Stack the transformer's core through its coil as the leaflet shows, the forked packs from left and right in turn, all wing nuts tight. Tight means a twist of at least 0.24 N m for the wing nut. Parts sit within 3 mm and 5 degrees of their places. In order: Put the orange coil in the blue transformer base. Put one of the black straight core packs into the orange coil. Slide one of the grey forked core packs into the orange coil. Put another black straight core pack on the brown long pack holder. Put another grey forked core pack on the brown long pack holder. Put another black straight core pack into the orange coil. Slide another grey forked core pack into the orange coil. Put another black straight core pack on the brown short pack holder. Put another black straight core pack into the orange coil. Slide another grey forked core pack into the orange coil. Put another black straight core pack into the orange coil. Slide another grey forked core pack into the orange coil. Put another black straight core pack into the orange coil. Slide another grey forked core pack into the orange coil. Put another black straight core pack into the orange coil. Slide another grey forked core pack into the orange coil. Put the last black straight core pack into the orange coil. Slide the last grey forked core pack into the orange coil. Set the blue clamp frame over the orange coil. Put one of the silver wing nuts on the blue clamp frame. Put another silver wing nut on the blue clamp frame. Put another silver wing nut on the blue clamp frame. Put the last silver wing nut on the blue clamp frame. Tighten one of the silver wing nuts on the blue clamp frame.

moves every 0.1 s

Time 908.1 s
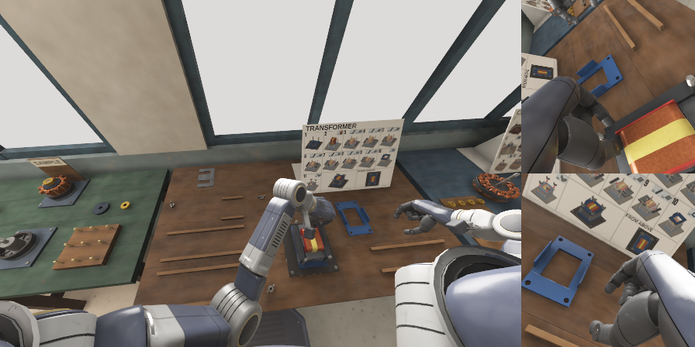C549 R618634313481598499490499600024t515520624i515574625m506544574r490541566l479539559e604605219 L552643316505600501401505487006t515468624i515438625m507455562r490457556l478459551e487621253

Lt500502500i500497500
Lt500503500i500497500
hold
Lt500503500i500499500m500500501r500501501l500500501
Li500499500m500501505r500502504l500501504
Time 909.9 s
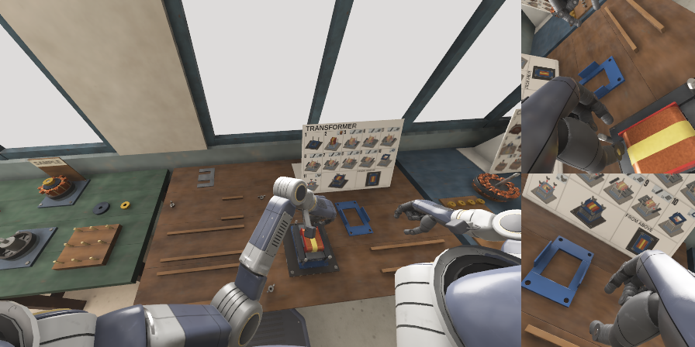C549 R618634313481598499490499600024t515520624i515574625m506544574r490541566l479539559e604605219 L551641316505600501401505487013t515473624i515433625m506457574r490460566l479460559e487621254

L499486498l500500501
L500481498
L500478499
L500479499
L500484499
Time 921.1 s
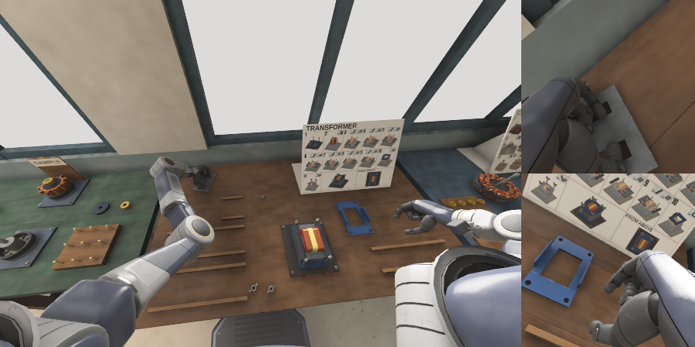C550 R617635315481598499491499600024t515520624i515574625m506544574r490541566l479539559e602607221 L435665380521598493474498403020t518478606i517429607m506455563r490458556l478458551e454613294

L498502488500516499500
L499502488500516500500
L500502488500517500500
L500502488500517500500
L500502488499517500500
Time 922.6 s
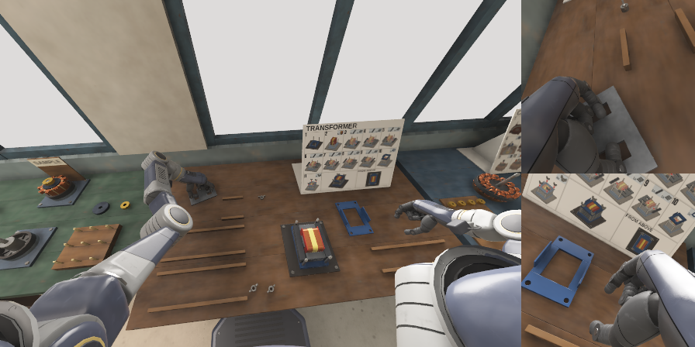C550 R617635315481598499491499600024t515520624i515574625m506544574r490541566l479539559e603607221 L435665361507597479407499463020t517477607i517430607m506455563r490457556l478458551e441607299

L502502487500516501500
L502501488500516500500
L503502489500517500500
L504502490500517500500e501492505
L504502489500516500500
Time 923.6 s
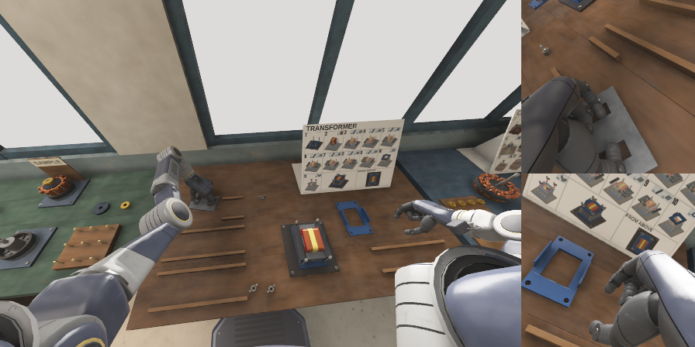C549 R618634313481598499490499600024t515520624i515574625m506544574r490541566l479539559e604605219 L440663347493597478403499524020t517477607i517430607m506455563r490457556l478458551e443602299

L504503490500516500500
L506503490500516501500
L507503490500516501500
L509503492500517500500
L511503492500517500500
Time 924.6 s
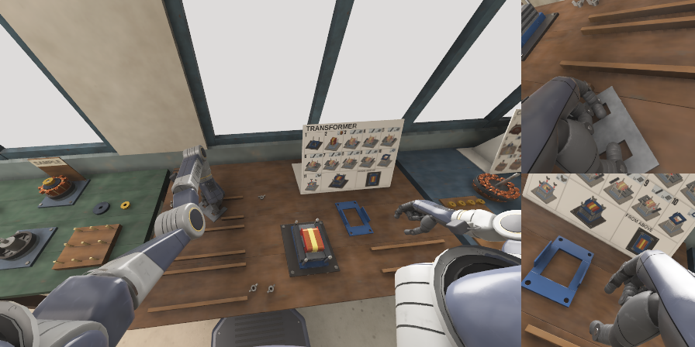C549 R618634313481598499490499600024t515520624i515574625m506544574r490541566l479539559e604605219 L449663341483597484428499569020t518478607i517430607m506455563r490457556l478458551e451604297

hold
hold
L500504499
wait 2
L501502499t499495498i500504500
Lt501500500i500501500e506499501
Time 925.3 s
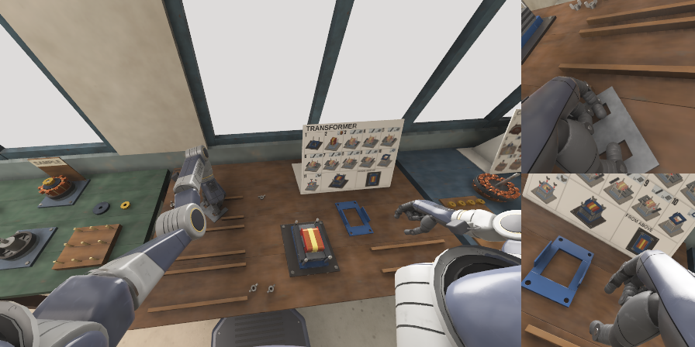C549 R618634313481598499490499600024t515520624i515574625m506544574r490541566l479539559e604605219 L450663341483597485430499571020t517478607i517430607m506455563r490457556l478458551e452605297

Lt500502500i500499500
L500501500i500498500
hold
Li500498500m500500502r500501501l500501501
Lm500501506r500501502l500500503
L500501499500499500500t499500499r500502506l500501504
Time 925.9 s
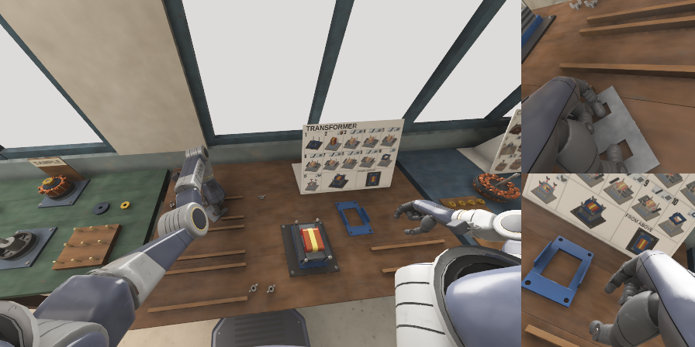C549 R618634313481598499490499600024t515520624i515574625m506544574r490541566l479539559e604605219 L450663341483597485430498571023t518480607i517428607m506456565r490458557l478458552e453604297

L499501499500497500500m500500506r500501504l501502506
L499500499501496500500m500500506r500502506
L498500499501496500500t500499500r500501505l500501502
L499500499500496500500r500501503l500500502
L499500500500496500500m500500501r500500502
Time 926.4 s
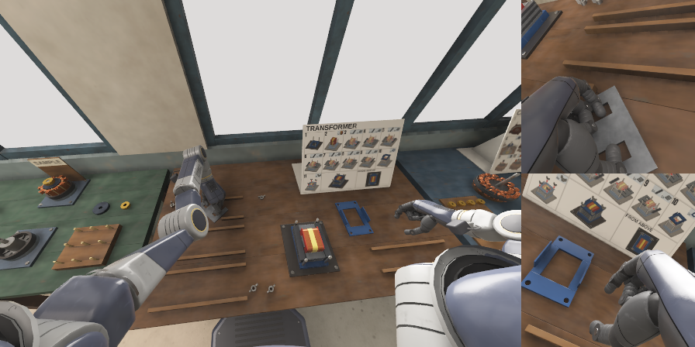C549 R618634313481598499490499600024t515520624i515574625m506544574r490541566l479539559e604605219 L450663341484597484425498566022t517479606i517428607m506456574r490460565l478460558e453605296

L499500500500497499500
Ll501501501
L499501499500499500500
hold
hold
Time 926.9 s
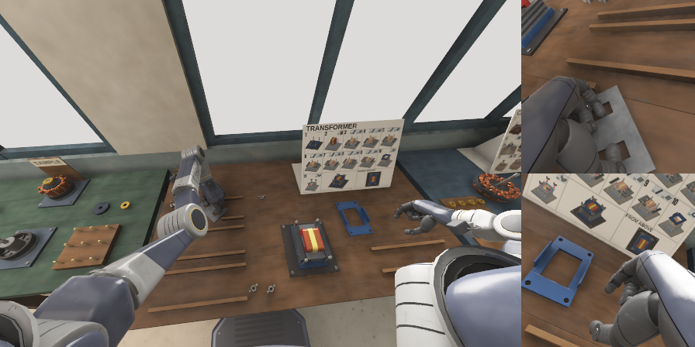C549 R618634313481598499490499600024t515520624i515574625m506544574r490541566l479539559e604605219 L450663341484597484423498563022t517479606i517428607m506456574r490460566l479461560e453605296

hold
L499502499
L499503499
hold
L499502498i500499501
L499503498i499499501
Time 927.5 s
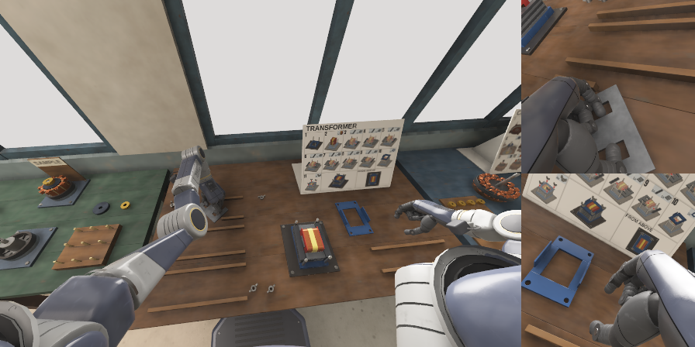C549 R618634313481598499490499600024t515520624i515574625m506544574r490541566l479539559e604605219 L449663341484597484423498564022t517479606i517427607m506456574r490460566l479461560e453605297

hold
hold
L500501499t499501500
hold
L500502499
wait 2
Lt501495501i501505500
hold
L499503499i500503500
L499503499t499500499i500502499
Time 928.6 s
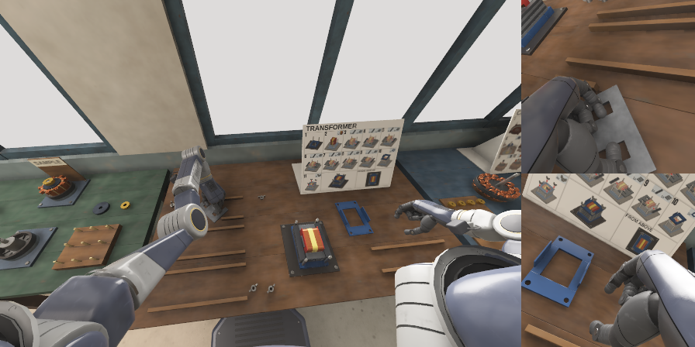C549 R618634313481598499490499600024t515520624i515574625m506544574r490541566l479539559e604605219 L450663341484597484423498564020t517477607i517429608m506456574r490460566l479461560e453605297

L499502499t500497498i501505498m500500499r500500499l500500499
Lt500493498i501508497m500500497r500500497l500500497
Lt500493498
Lt500492498i501509497m500500497r500500497l501500497
Lt500491498i501510497m500500497r500500497l501499497
Lm500500497
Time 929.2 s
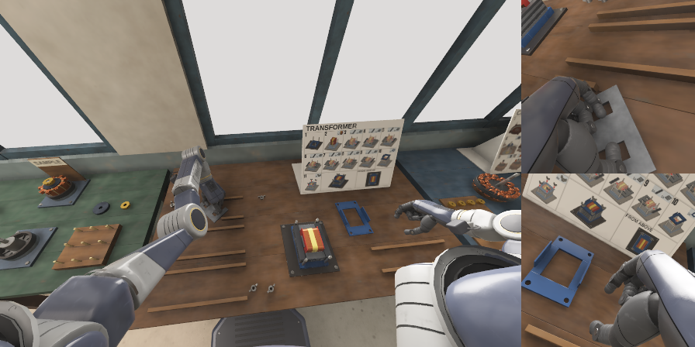C549 R618634313481598499490499600024t515520624i515574625m506544574r490541566l479539559e604605219 L450663341484597484423498564020t517478606i517429608m506456570r490460562l479461555e453605297

Lm500500497r500500497l500500498
L499500499i502510496m500500497r500500497l500500498
L499499500
L498496501501500500500m500500497r500499498l500499498e507495503
L498493501e519489506
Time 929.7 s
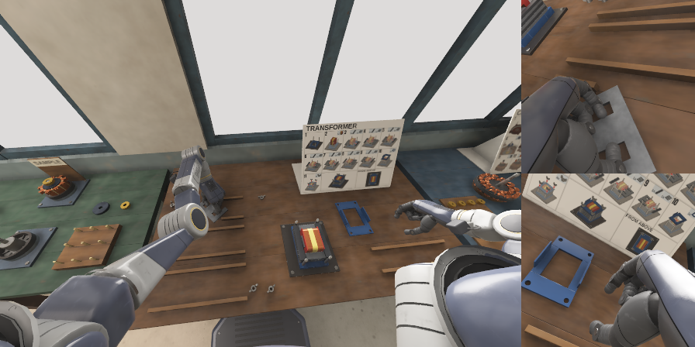C549 R618634313481598499490499600024t515520624i515574625m506544574r490541566l479539559e604605219 L449662341484597484423498564020t517478607i517430608m506456565r490460558l479460552e454604297

L500492498e524484508
L500492498t501490496m500499498r499499499l500499499e521483508
L500493498e515485507
L501492499e511488505
L504493499r500498499l500499500e508491504
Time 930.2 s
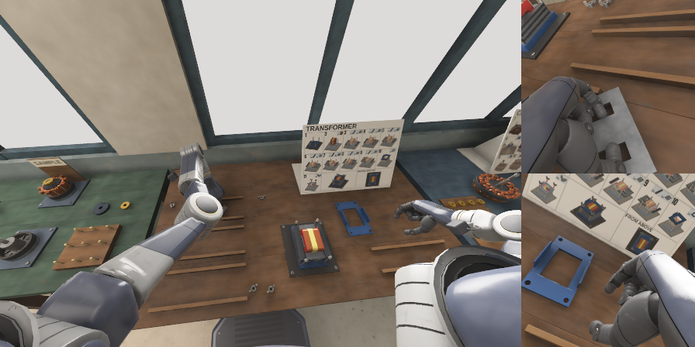C549 R618634312481598499490499600024t515520624i515574625m506544574r490541566l479539559e604605219 L450659341485598484423498564020t517478607i517430608m506455563r490459557l478459551e464598300

L508495499499500500500e508494502
L513497499
L519498499
L521499500
L520500500
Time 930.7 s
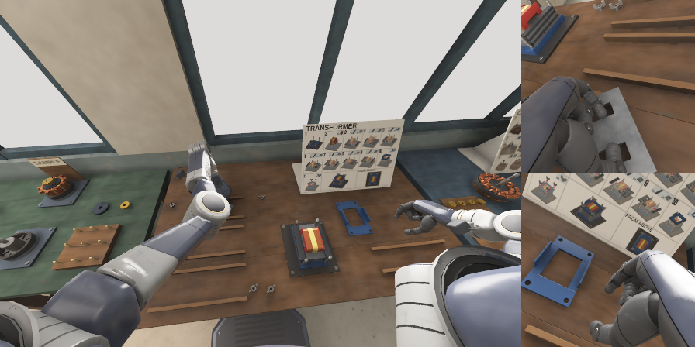C550 R617636315481598499491499600024t515520624i515574625m506544574r490541566l479539559e602607221 L457659344484597483423498564020t517478607i517430608m506455563r490457556l478458551e467598302

L519500500
L520500500
L520500500
L518501500
L514503499
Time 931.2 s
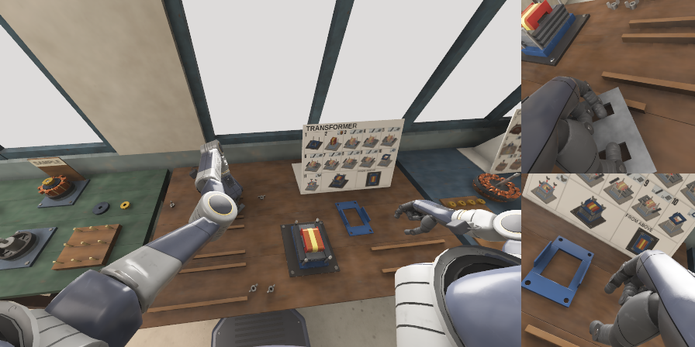C549 R618634312481598499490499600024t515520624i515574625m506544574r490541566l479539559e604605219 L469657342484597483423498564020t517478607i517430608m506455563r490457556l478458551e473595298

L510504499
L505505499
L501505499
hold
L500502498
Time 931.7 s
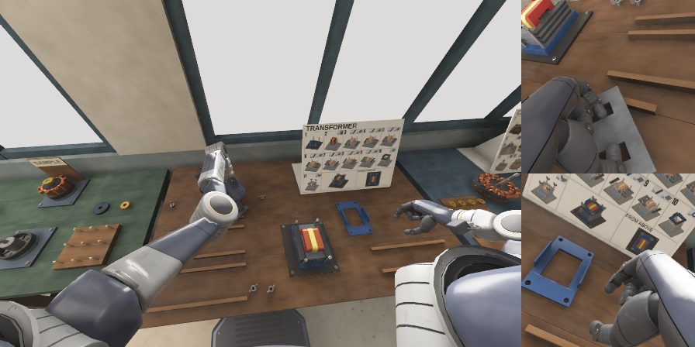C549 R618634312481598499490499600024t515520624i515574625m506544574r490541566l479539559e604605219 L472659342484597483423498564020t517478607i517430608m506455563r490457556l478458551e473595298

hold
Li501509497
hold
L499500499
hold
hold
hold
L499500499
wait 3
Lt501493498i501507498
Lt500498499i500502499
Lt500501500i500499500
Lt500502500i500498500
Lt500503500i500497500
Lt500501500m500501503r500501502l500501502
Lm500501506r500503504l500501503
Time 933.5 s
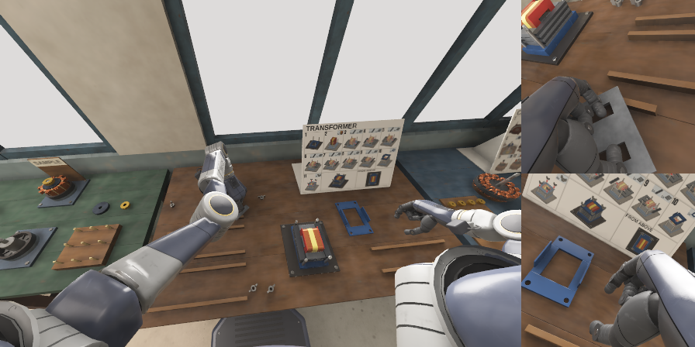C549 R618634313481598499490499600024t515520624i515574625m506544574r490541566l479539559e604605219 L472659342485597483423499564024t517480607i517427608m506455563r490457556l478458551e473595298

Lr500502506l501502505
Lm500500506r500501503l500501503
Lm500500506r500500502l501502504
Lr500500502
Lm500500503l501501503
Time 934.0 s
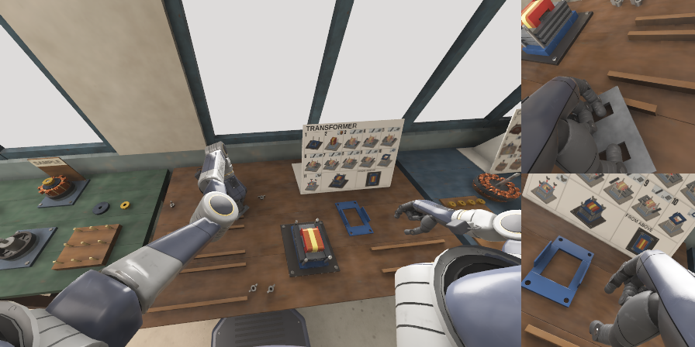C549 R618634313481598499490499600024t515520624i515574625m506544574r490541566l479539559e604605219 L472659342484597483423499564023t517480607i517427608m506456573r490460562l479461557e473595298

Lr500500502e497505499
Lr500500502e493510497
L499501499r500500502l500500501e490511497
Lr500500502e489509497
L499501499500500500500e488509498
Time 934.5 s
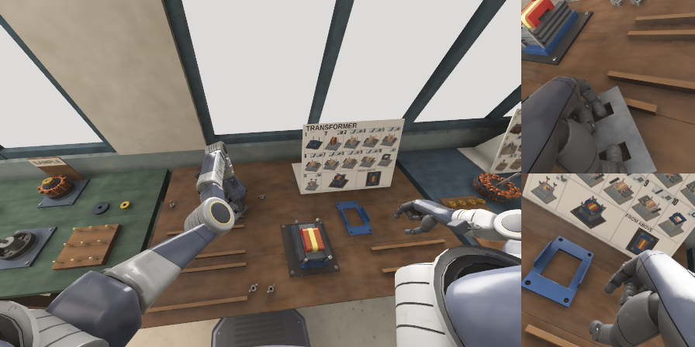C550 R617635315481598499491499600024t515520624i515574625m506544574r490541566l479539559e602606221 L470661345484597484423498564023t517480607i517427608m506456574r490460565l479461560e468602300

L499501499e488508498
Le487507498
Le487506499
Le487505499
Le486505500
